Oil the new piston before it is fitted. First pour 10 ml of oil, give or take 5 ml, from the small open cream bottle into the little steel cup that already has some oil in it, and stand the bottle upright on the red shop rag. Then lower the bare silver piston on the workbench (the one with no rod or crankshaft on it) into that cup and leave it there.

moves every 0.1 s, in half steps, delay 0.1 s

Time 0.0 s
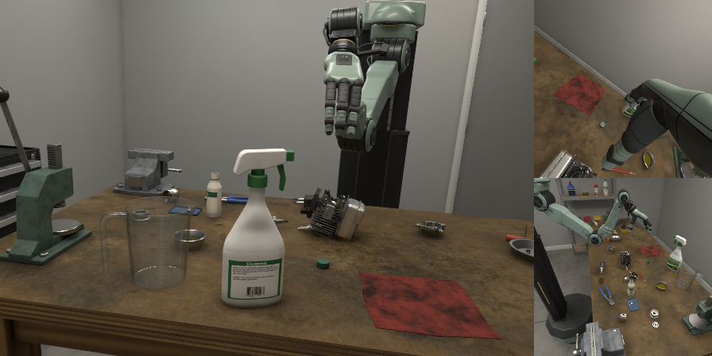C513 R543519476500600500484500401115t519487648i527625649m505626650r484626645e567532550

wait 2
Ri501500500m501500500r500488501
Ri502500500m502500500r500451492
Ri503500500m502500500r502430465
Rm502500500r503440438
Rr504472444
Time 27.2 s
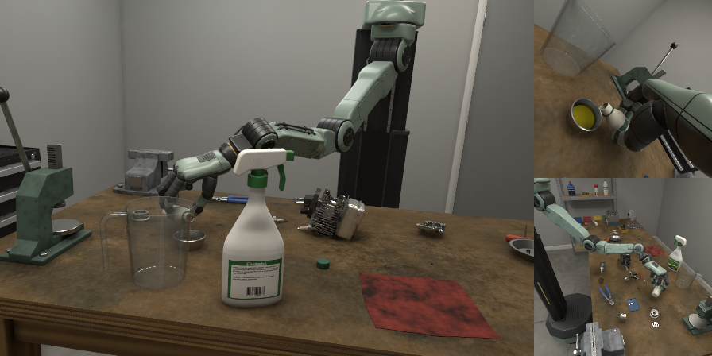C513 R452575484463593507416471454034t519530648i531583650m508582649r487552567e553535562

hold
R502500499503500501500
R502498499503500501500
R502498499503500501500
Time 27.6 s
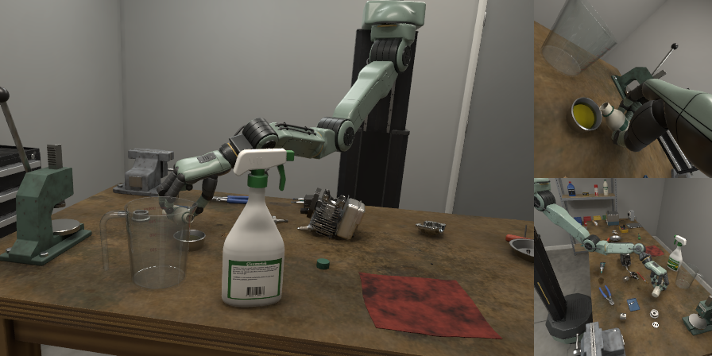C513 R452575484463592509416471454034t519530648i531583650m508582649r487552567e553534562

R500498500
R500500500501500502500t502515497i498492499
hold
hold
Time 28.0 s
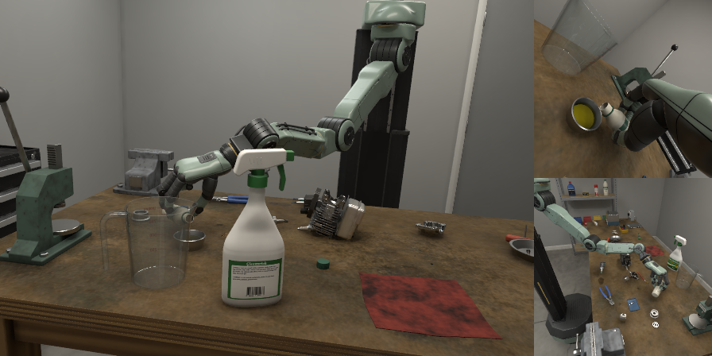C513 R452575484462592510417470453034t520530648i530583650m508582649r487552567e554534561

hold
hold
hold
hold
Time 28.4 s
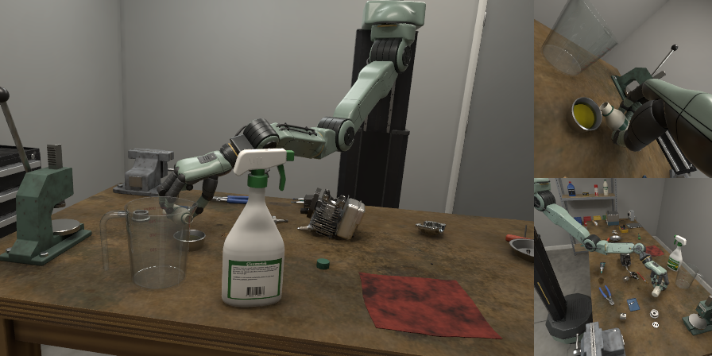C513 R452575484462592510417470453033t520530648i530583650m508582649r487552567e554534561

hold
hold
hold
hold
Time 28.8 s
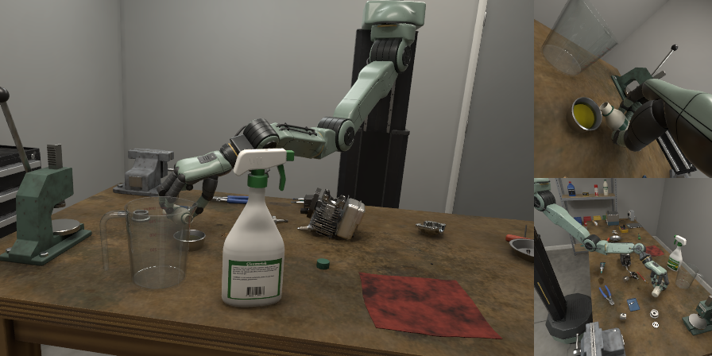C513 R452575484462592510417470453033t520530648i530583650m508582649r487552567e554534561

R500498500503500501500
hold
R502498499503500503500
hold
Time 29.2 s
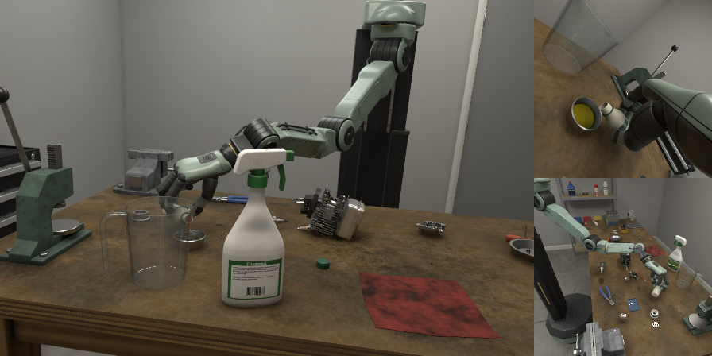C513 R452575484461592511417470453033t520530648i530583650m508582649r487552567e554534561

R501498502503500501500
hold
hold
hold
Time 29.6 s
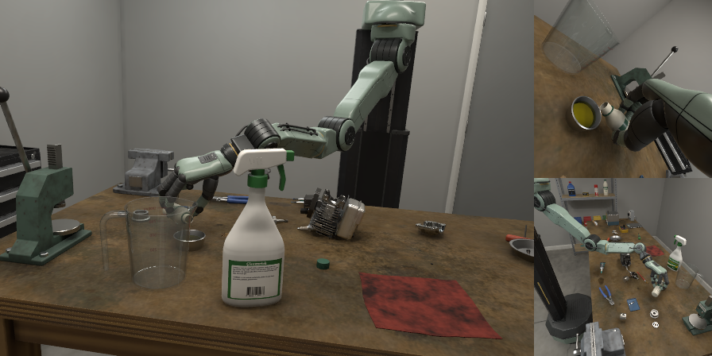C513 R452575485460591512417471452033t520530648i530583650m508582649r487552567e554534561

hold
R502500499
hold
hold
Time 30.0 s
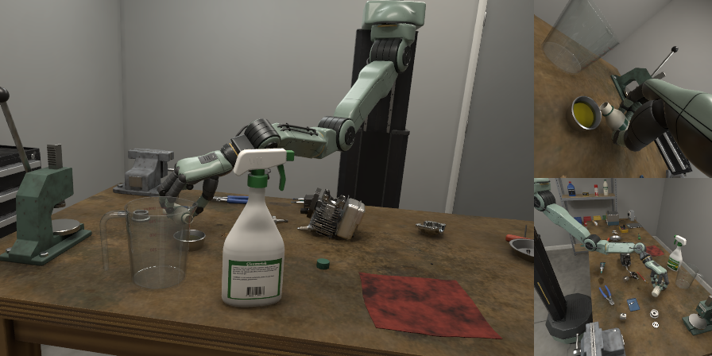C513 R452575484460591512417471452033t520530648i530583650m508582649r487552567e554534561

hold
hold
hold
hold
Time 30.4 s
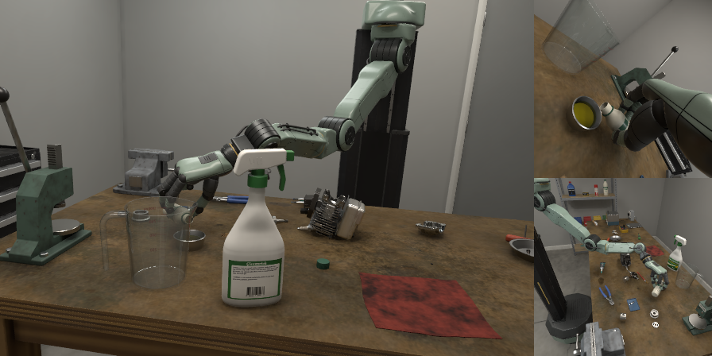C513 R452575484460591513417471452033t520530648i530583650m508582649r487552567e554534561

hold
hold
Ri499491497m500495499
R502498499501500502500
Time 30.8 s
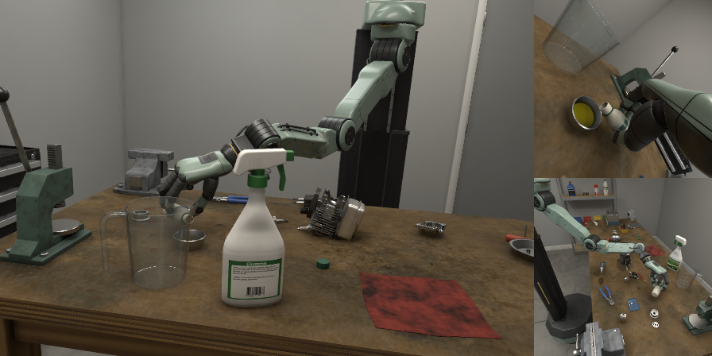C513 R452575484460591513417471452033t520530648i530583650m508582649r487552567e554534561

R502498499503500501500
R502500499503500501500
R500500500503500501500
R500500500503500501500
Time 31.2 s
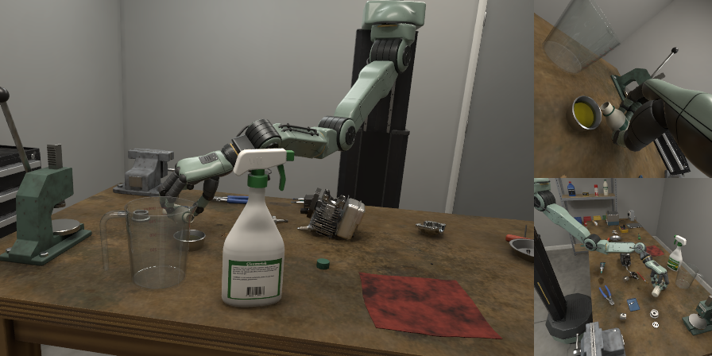C513 R452575484460590514417471452033t520530649i530583650m508582649r487552567e554533560

hold
hold
hold
hold
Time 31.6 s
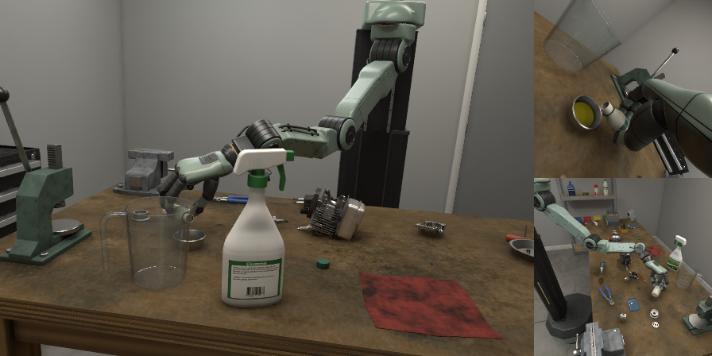C513 R452575484459590515417471452033t520530649i530583650m508582649r487552567e554533560

hold
hold
hold
Rt500515497
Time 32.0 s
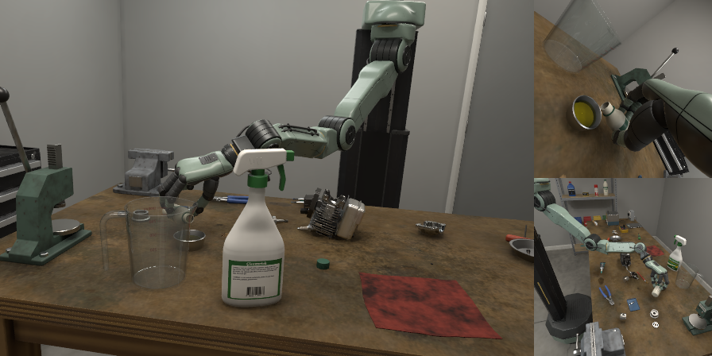C513 R452575484459590515417471452033t520530649i530583650m508582649r487552567e554533560

hold
R501498497501500502500
R501498497503500501500
R501498497503500501500
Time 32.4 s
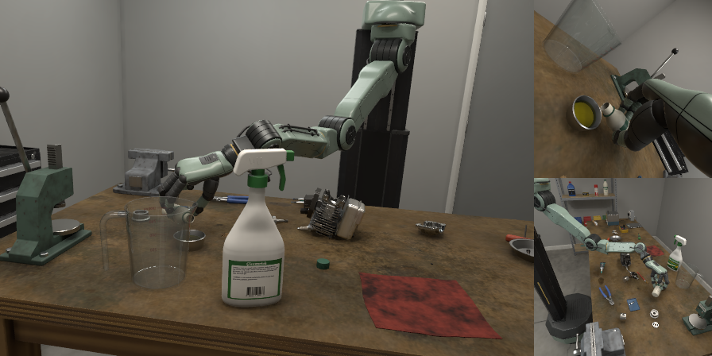C513 R452575484459590515418471452033t519530649i530583650m508582649r487552567e554533560

R502498499503500503500
hold
hold
R500498500
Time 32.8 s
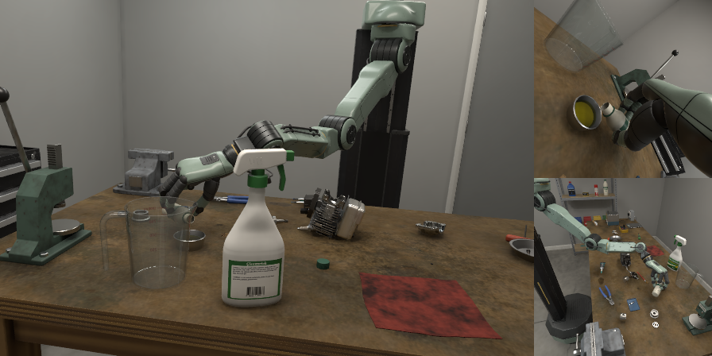C513 R452575484458589517418470451033t519530649i530583650m508582649r487552567e554533559

hold
hold
hold
hold
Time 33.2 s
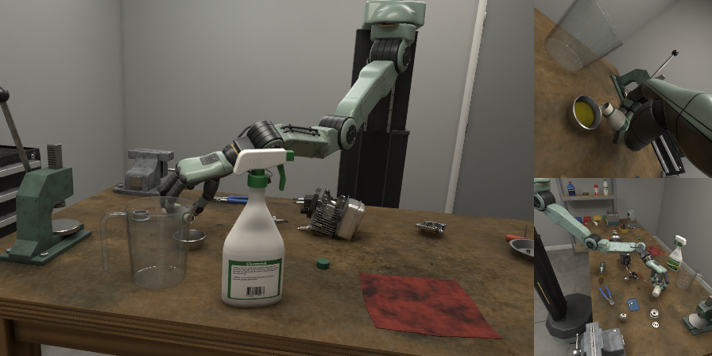C513 R452575484458589517418470451033t519530649i530583650m508582649r487552567e554532559

hold
hold
hold
hold
